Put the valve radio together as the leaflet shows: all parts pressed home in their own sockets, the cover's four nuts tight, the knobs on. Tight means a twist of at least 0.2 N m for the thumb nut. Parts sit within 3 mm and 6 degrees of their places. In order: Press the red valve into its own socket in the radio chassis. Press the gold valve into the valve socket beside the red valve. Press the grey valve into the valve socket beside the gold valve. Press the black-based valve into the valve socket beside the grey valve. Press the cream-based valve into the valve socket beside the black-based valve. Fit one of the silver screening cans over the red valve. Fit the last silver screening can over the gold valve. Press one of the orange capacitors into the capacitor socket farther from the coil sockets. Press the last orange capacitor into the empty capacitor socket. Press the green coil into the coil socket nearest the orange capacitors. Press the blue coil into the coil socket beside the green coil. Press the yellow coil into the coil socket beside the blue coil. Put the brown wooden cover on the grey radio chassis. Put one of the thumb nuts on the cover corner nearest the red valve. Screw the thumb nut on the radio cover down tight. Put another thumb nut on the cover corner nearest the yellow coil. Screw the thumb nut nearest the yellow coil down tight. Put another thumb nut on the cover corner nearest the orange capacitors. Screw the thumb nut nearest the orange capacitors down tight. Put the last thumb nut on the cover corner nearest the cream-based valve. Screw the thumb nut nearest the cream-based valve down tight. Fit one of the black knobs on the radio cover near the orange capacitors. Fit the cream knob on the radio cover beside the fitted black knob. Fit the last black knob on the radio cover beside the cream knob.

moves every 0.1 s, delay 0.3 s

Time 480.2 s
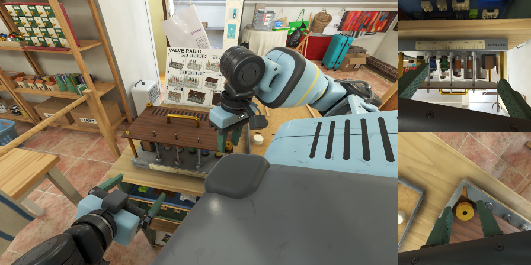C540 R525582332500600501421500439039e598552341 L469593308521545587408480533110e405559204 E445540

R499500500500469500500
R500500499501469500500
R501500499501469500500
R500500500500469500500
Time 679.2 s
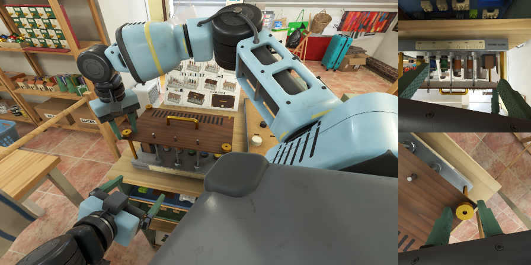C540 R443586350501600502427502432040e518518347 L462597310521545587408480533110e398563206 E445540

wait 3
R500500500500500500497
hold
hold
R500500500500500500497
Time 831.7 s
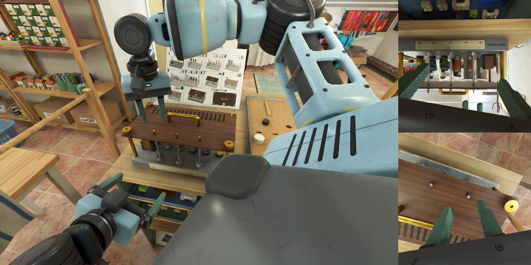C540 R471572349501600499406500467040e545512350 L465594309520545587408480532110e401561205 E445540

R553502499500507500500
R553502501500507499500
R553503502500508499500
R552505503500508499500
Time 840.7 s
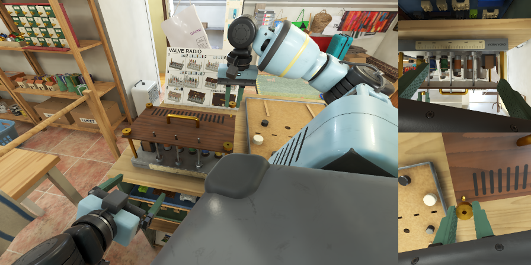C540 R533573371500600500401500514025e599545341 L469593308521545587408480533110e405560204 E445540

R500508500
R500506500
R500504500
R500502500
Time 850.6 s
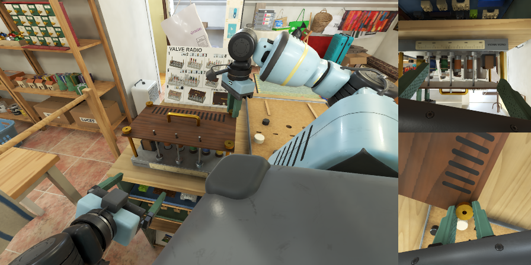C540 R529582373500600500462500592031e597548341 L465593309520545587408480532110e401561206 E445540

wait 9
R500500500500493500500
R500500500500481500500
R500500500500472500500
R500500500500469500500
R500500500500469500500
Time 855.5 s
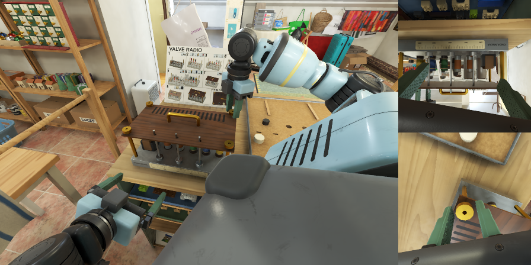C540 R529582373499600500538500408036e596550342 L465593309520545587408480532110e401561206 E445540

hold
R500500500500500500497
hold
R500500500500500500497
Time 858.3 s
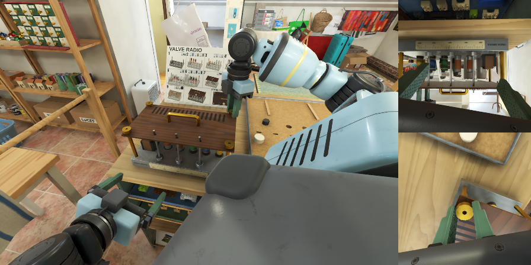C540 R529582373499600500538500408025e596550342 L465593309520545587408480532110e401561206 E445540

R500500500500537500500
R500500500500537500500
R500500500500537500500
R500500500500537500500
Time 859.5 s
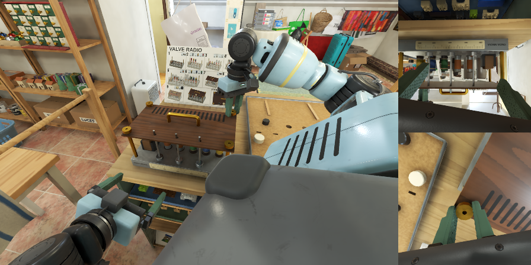C540 R529582373500600501409500458025e596551342 L465593309520545587408480532110e401561206 E445540

R500500500500537500500
R500500500500537500500
R500500500500537500500
R500500500500537500500
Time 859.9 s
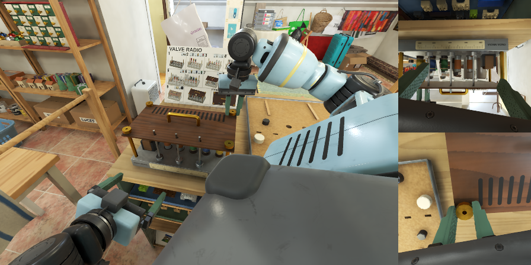C540 R529582373500600500401500512025e596551342 L465593309520545587408480532110e401561206 E445540

R500500500500537500500
R500500500500537500500
R500500500500537500500
R500500500500538500500
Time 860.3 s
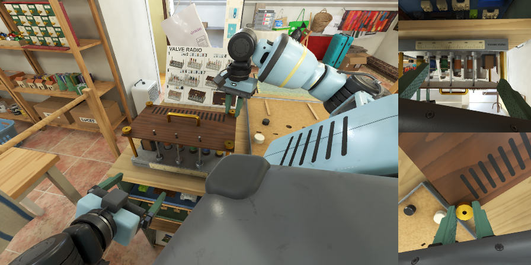C540 R529582373500600500422500562025e596551342 L465593309520545587408480532110e401561206 E445540

R500500500500529500500
R500500500500514500500
hold
hold
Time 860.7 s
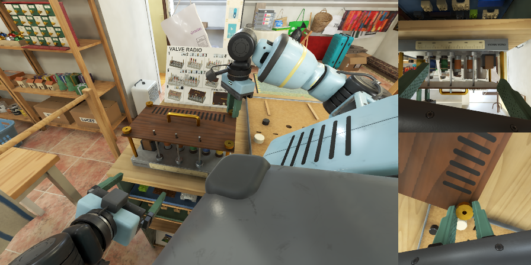C540 R529582373500600500466500594025e596551342 L465593309520545587408480532110e401561206 E445540

R500500500500500500514
hold
hold
hold
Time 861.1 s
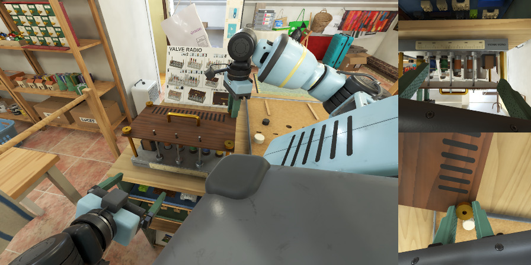C540 R529582373500600500478500598025e596551342 L465593309520545587408480532110e401561206 E445540

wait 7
R500500500500493500500
R500500500500481500500
R500500500500472500500
R500500500500469500500
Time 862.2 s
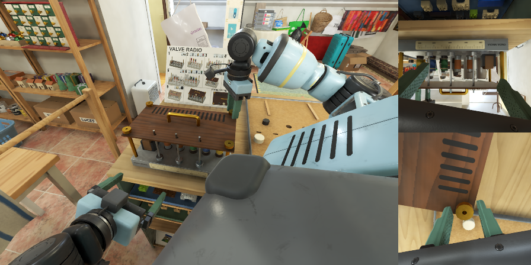C540 R529582373500600500478500598039e596551342 L465593309520545587408480532110e401561206 E445540

R500500500500469500500
R500500500500469500500
R500500500500469500500
R500500500500469500500
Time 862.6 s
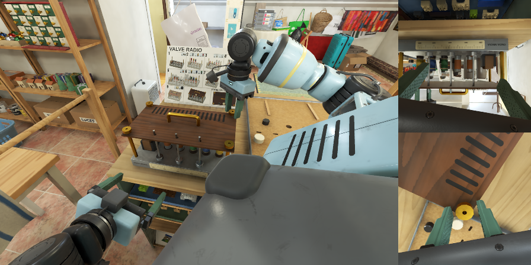C540 R529582373500600500445500584039e596551342 L465593309520545587408480532110e401561206 E445540

R500500500500469500500
R500500500500468500500
R500500500500468500500
R500500500500469500500
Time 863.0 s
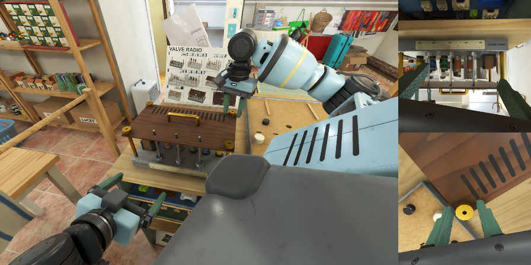C540 R529582373500600500414500550039e596552342 L465593309520545587408480532110e401561206 E445540

R500500500500469500500
R500500500500469500500
R500500500500469500500
R500500500500469500500
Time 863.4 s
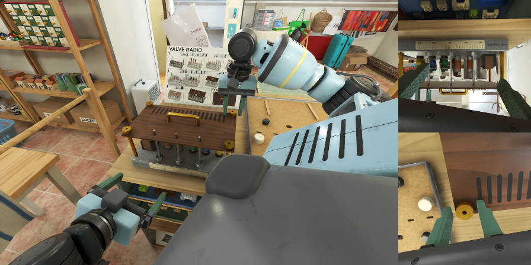C540 R529582373500600500400500506039e596552342 L465593309520545587408480532110e401561206 E445540

R500500500500469500500
R500500500500469500500
R500500500500469500500
R500500500500469500500
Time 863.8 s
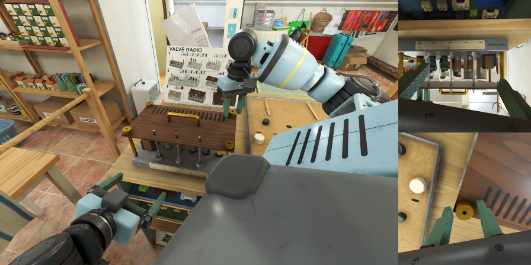C540 R529582373500600500408500460039e596552342 L465593309520545587408480532110e401561206 E445540

R500500500500469500500
R500500500500469500500
R500500500501469500500
R500500500501469500500
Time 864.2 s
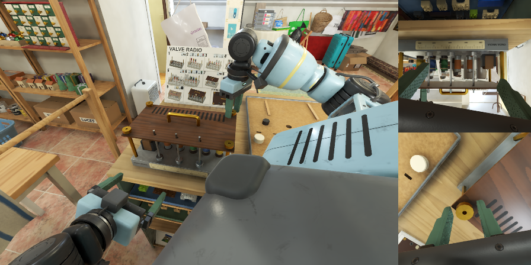C540 R529582373500600500436500423039e595553342 L465593309520545587408480532110e401561206 E445540

R500500500500469500500
R500500500500469499500
R500500500500469499500
R500500500500475500500
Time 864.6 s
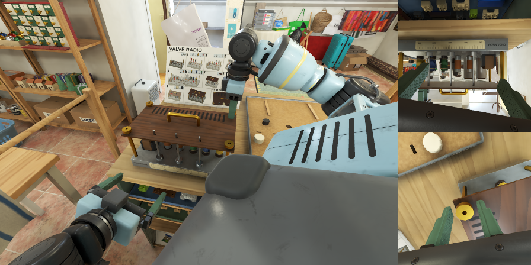C540 R529582373499600501477501403039e596553342 L465593309520545587408480532110e401561206 E445540

hold
R500500500500497500500
hold
hold
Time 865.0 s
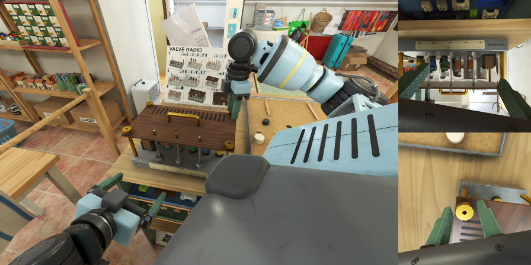C540 R529582373500600500519500402039e595553342 L465593309520545587408480532110e401561206 E445540

hold
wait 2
R500500500500500500497
hold
R500500500500500500497
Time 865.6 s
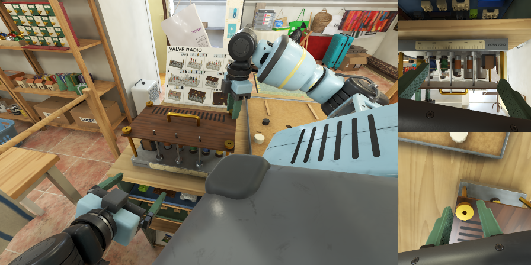C540 R529582373500600500522500402039e595553342 L465593309520545587408480532110e401561206 E445540

hold
R500500500500500500497
hold
R500500500500500500497
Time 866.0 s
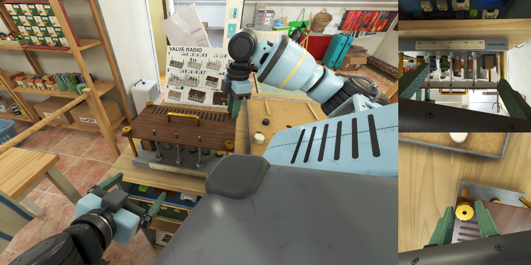C540 R529582373500600500522500402033e595553342 L465593309520545587408480532110e401561206 E445540

hold
R500500500500500500497
hold
R500500500500500500497
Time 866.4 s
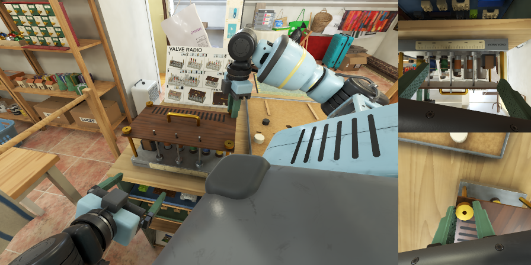C540 R529582373500600500522500402026e595553342 L465593309520545587408480532110e401561206 E445540

hold
R500500500500500500497
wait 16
R500500500500509500500
R500500500500525500500
R500500500500537500500
R500500500500540500500
R500500500500540500500
R500500500500540500500
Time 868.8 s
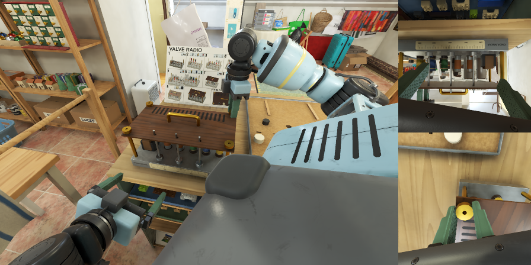C540 R529582373500600500506500400025e595553342 L465593309520545587408480532110e401561206 E445540

R500500500500540500500
R500500500500540500500
R500500500500541500500
R500500500500541500500
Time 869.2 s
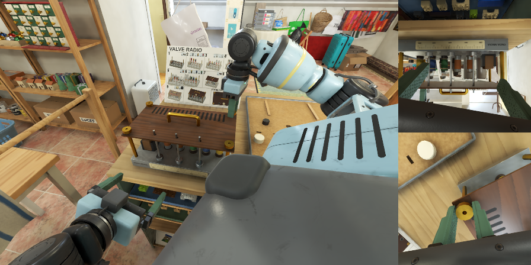C540 R529582373500600500449500414025e595553342 L465593309520545587408480532110e401561206 E445540

R500500500500540500500
R500500500500540500500
R500500500500540500500
R500500500500540500500
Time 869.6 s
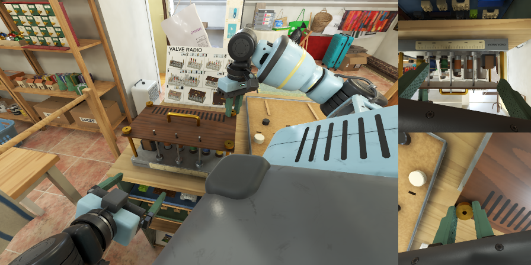C540 R529582373500600500409500458025e595554342 L465593309520545587408480532110e401561206 E445540

R500500500500540500500
R500500500500541500500
R500500500500541500500
R500500500500540500500
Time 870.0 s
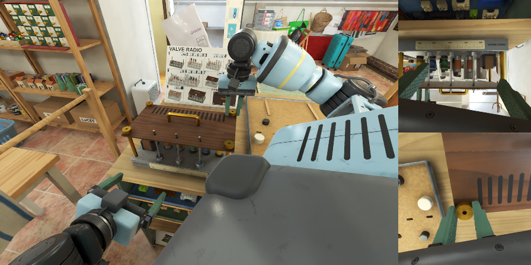C540 R529582372500600500401500516025e595554342 L465593309520545587408480532110e401561206 E445540

R500500500500540500500
R500500500500540500500
R500500500500540500500
R500500500500531500500
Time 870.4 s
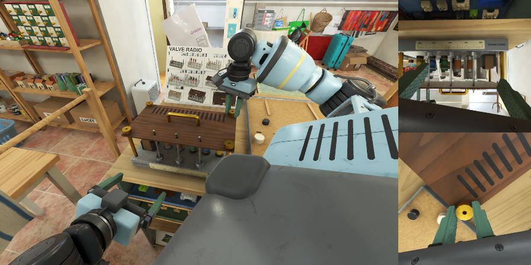C540 R529582372500600500428500569025e595554342 L465593309520545587408480532110e401561206 E445540

R500500500500516500500
hold
hold
R500500500500500500514
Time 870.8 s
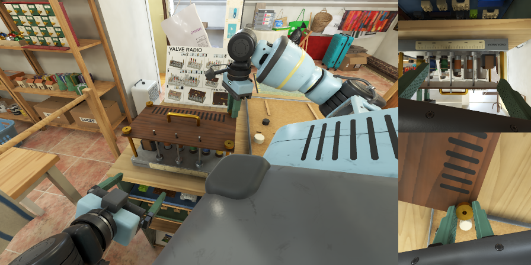C540 R529582373500600500474500597025e595554342 L465593309520545587408480532110e401561206 E445540

hold
hold
hold
hold
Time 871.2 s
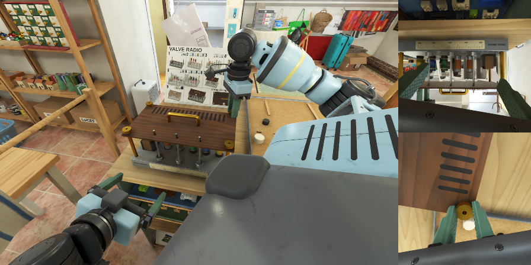C540 R529582373500600500479500598031e595554342 L465593309520545587408480532110e401561206 E445540

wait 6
R500500500500493500500
R500500500500481500500
R500500500500472500500
R500500500500469500500
R500500500500469500500
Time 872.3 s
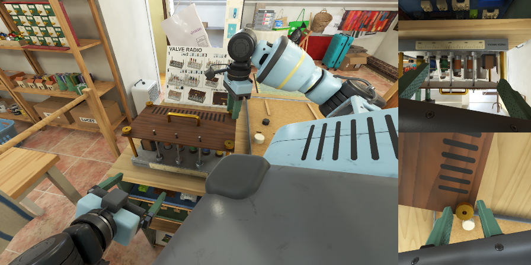C540 R529582373500600500475500597039e595554342 L465593309520545587408480532110e401561206 E445540

R500500500500469500500
R500500500500469500500
R500500500500469500500
R500500500500468500500
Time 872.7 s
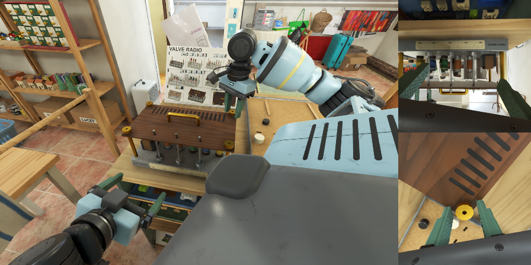C540 R529582373500600500436500577039e595555343 L465593309520545587408480532110e401561206 E445540

R500500500500468500500
R500500500500469500500
R500500500500469500500
R500500500500469500500
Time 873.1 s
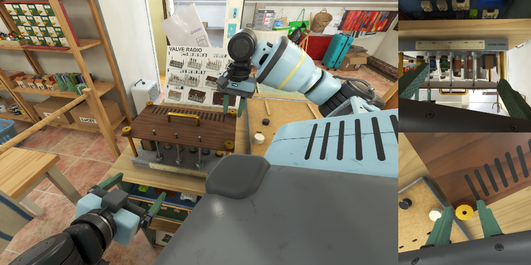C540 R529582373500600500408500540039e595555342 L465593309520545587408480532110e401561206 E445540

R500500500500469500500
R500500500500469500500
R500500500500469500500
R500500500500469500500
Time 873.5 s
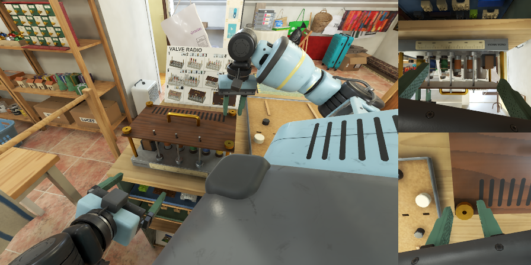C540 R529582373500600500400500495039e594555342 L465593309520545587408480532110e401561206 E445540

R500500500500469500500
R500500500500469500500
R500500500500469500500
R500500500500469500500
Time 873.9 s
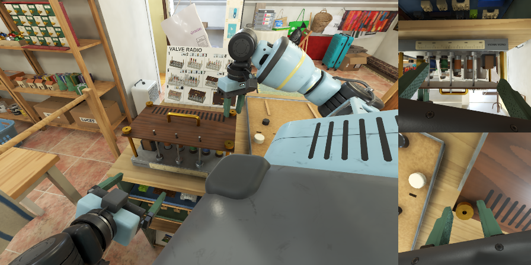C540 R529582373500600500413500450039e594555342 L465593309520545587408480532110e401561206 E445540

R500500500500469500500
R500500500500469500500
R500500500500469500500
R500500500501469500500
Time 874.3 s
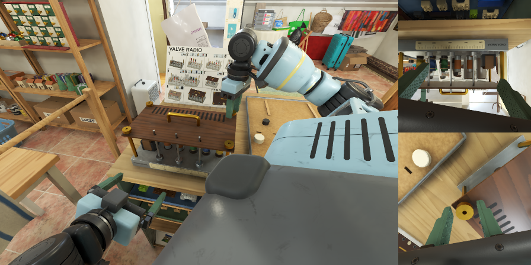C540 R529582373500600500445500417039e594556342 L465593309520545587408480532110e401561206 E445540

R500500500501469500500
R500500500500469500500
R500500500500475500500
R500500500500488500500
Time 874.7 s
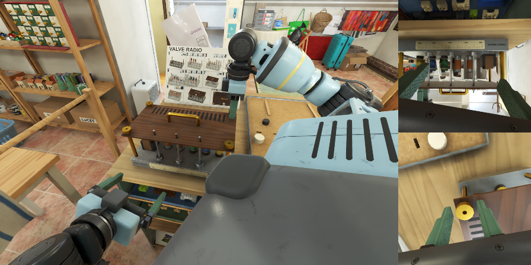C540 R529582373499600501488501401039e594556342 L465593309520545587408480532110e401561206 E445540

hold
hold
hold
hold
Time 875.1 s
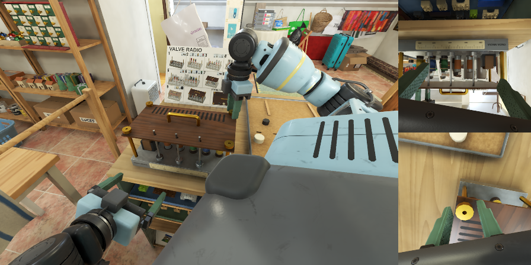C540 R529582373499600501522501402039e594556342 L465593309520545587408480532110e401561206 E445540

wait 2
R500500500500500500497
hold
R500500500500500500497
hold
R500500500500500500497
hold
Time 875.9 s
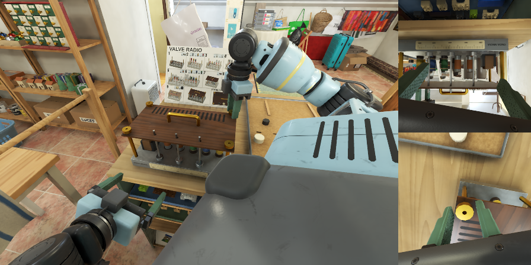C540 R529582373499600500521501402036e594556342 L465593309520545587408480532110e401561206 E445540

R500500500500500500497
hold
R500500500500500500497
hold
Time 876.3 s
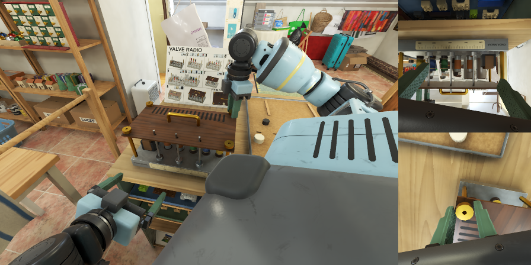C540 R529582373499600500521501402030e594556342 L465593309520545587408480532110e401561206 E445540

R500500500500500500497
hold
hold
R500500500500500500497
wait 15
R500500500500509500500
R500500500500525500500
R500500500500536500500
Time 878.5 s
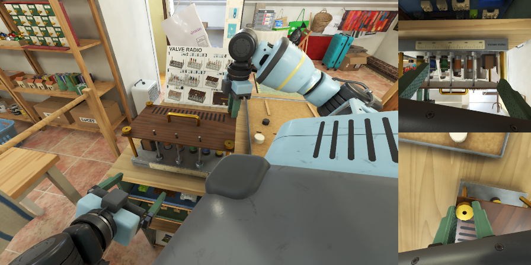C540 R529582373499600500521501402025e594556342 L465593309520545587408480532110e401561206 E445540

R500500500500539500500
R500500500500540500500
R500500500500541500500
R500500500500540500500
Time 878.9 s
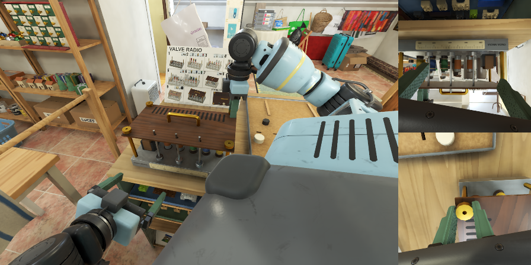C540 R529582373499600501490501400025e594556342 L465593309520545587408480532110e401561206 E445540

R500500500500540500500
R500500500500540500500
R500500500500540500500
R500500500500541500500
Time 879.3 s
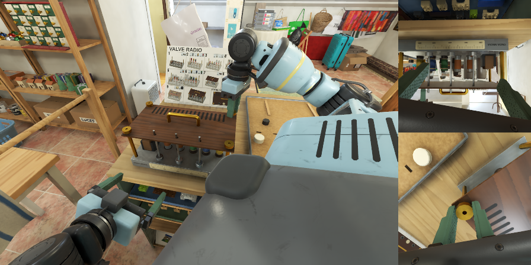C540 R529582373500600501436501423025e594557343 L465593309520545587408480532110e401561206 E445540

R500500500500541500500
R500500500500540500500
R499500500500540500500
R499500500500540500500
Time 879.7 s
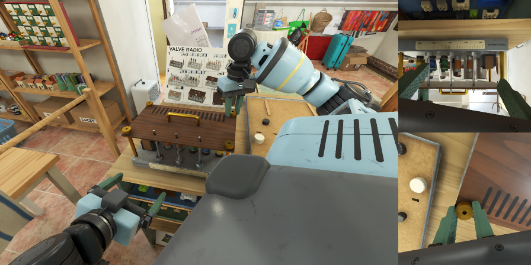C540 R529582372500600501404501473025e594557343 L465593309520545587408480532110e401561206 E445540

R500500500500540501500
R500500500500540501500
R500500500500540500500
R500500500500541500500
